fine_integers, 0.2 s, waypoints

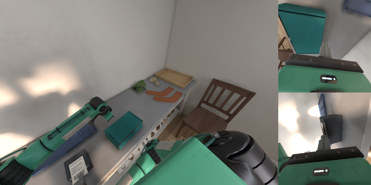R 394 152 88, 96 16 -22, -22 -4 -97, 0. L 615 -93 184, 23 -21 -95, 94 29 17, 0. Base. Camera 131 -44 764, 67 -41 -62, -53 -85 0
39402,15153,8837,-14595,12370,-9864,26,61458,-9278,18389,17061,22534,-337,0,0,0,0

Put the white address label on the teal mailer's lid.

37442,14764,10781,-14600,12374,-9861,0,61300,-9340,18519,17057,22521,-307,39,-21,0,3
